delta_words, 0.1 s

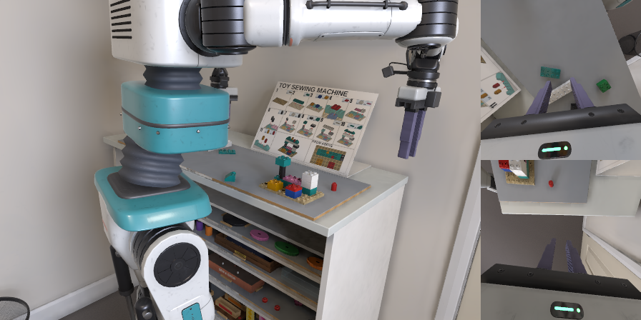R 437 238 872, -1 100 0, 77 0 64, 26. L -69 307 1292, 0 100 0, -93 0 -37, 48. Base. Camera 395, 1 30 95, 100 -5 0

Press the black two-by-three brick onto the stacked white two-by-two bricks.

R right 0 L left 27 down 5 away 42 cw 3
